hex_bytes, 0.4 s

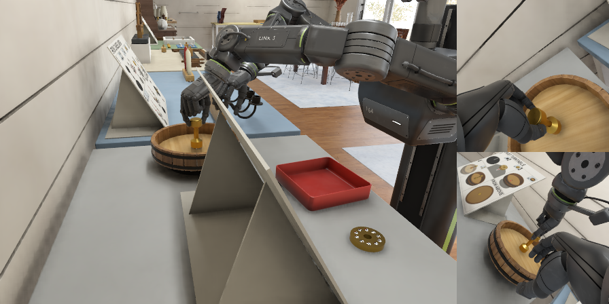R 8 259 868, -21 94 -26, -59 -34 -74, 44, tips 13 11 105, 18 67 106, 4 67 105, -11 68 102, -23 70 92. L -78 256 761, 0 100 0, 88 0 47, 14, tips 13 -20 104, 12 -57 106, 6 -37 53, -9 -36 47, -18 -35 43. Base. Camera 366, 0 41 91, 100 -1 0

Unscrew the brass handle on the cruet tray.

80080080080080080074A8008008008008008008008008008008008008008008007FF7F97FD800800800B227D79458427E068D84C800800816800800800800800800800800800
